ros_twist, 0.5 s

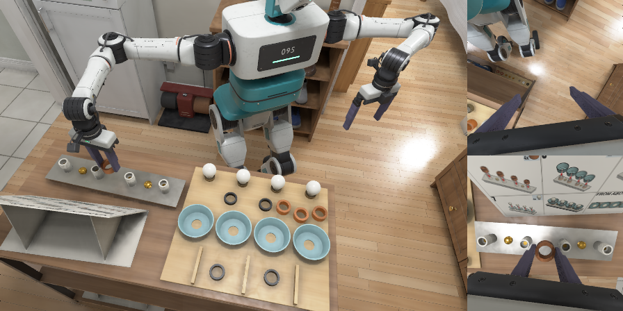R 185 -646 113, 1 1 -100, -63 -78 -1, 48. L 345 250 163, 0 0 -100, 0 100 0, 128. Base. Camera 865 -495 935, -55 25 -79, 37 93 3

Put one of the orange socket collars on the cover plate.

right_twist: {linear: {x: -0.055, y: -0.097, z: -0.030}, angular: {x: 0.00, y: 0.01, z: 0.14}}
right_gripper: {position: 0.038}
left_twist: {linear: {x: 0.000, y: 0.000, z: 0.000}, angular: {x: 0.00, y: 0.00, z: 0.00}}
left_gripper: {position: 0.128}
cmd_vel: {linear: {x: 0.000, y: 0.000}, angular: {z: 0.000}}
